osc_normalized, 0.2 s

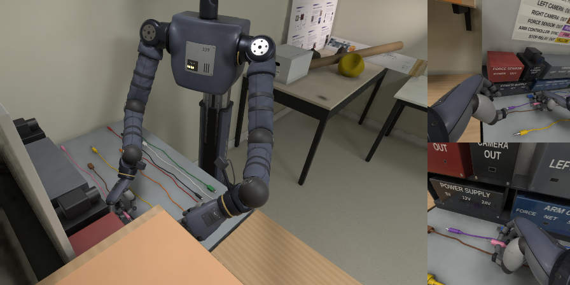R 600 -49 21, 21 46 -86, 91 -42 0, 1, tips 18 34 106, 19 56 108, 7 44 65, -10 43 57, -22 42 52. L 647 191 203, -21 -67 -71, -96 29 0, 17, tips 15 -24 125, 15 -69 125, 6 -43 74, -10 -40 66, -21 -39 60. Base. Camera 1033 407 786, -76 -27 -59, -37 93 6

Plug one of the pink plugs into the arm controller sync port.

[0.002, 0.002, 0.056, 0.000, 0.000, 0.000, 1.00, 0.000, 0.000, 0.000, 0.000, 0.000, 0.000, 0.000, 0.000, 0.000, 0.000, 0.000, 0.000, 0.000, 0.000, 0.000, 0.000, 0.000, 0.000, 0.000, 0.000, 0.000, 0.65, 0.000, 0.000, 0.000, 0.000, 0.000, 0.000, 0.000, 0.000, 0.000, 0.000, 0.000, 0.000, 0.000, 0.000, 0.000, 0.000, 0.000, 0.000]
